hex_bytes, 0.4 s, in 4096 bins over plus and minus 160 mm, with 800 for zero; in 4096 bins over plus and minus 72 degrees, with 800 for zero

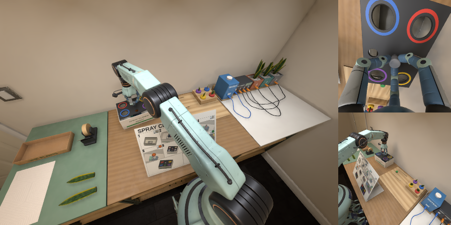R -245 561 559, 2 100 -1, -13 2 99, 19, tips 0 -17 145, 15 8 145, -15 9 145. Base. Head -18 50. Camera 709, 0 77 64, 100 0 0

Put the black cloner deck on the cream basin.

80781989080F7FB807F90800800800800800800800800800800800800800800
